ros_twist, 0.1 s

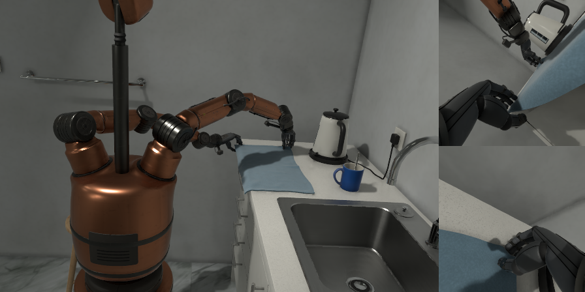R 485 -707 925, 0 0 -100, 79 -61 0, 18, tips 13 22 105, 18 53 105, 4 53 105, -10 54 102. L 487 -467 907, 38 -60 -71, -37 60 -70, 30, tips 13 -19 105, 18 -61 106, 3 -61 106, -10 -60 102. Camera -1311 -255 1590, 93 -6 -35, -4 -100 7

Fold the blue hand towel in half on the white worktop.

right_twist: {linear: {x: 0.000, y: 0.000, z: 0.000}, angular: {x: 0.00, y: 0.00, z: 0.00}}
right_gripper: {position: 0.010}
right_thumb: {thumb_x: 0.001, thumb_y: 0.018, thumb_z: 0.000}
right_index: {index_x: 0.000, index_y: -0.015, index_z: 0.000}
right_middle: {middle_x: 0.000, middle_y: -0.015, middle_z: 0.000}
right_ring: {ring_x: 0.000, ring_y: -0.015, ring_z: 0.000}
left_twist: {linear: {x: 0.000, y: 0.000, z: 0.000}, angular: {x: 0.00, y: 0.00, z: 0.00}}
left_gripper: {position: 0.017}
left_thumb: {thumb_x: 0.000, thumb_y: -0.024, thumb_z: 0.000}
left_index: {index_x: -0.009, index_y: 0.019, index_z: -0.008}
left_middle: {middle_x: 0.000, middle_y: 0.010, middle_z: 0.001}
left_ring: {ring_x: 0.000, ring_y: 0.012, ring_z: 0.000}
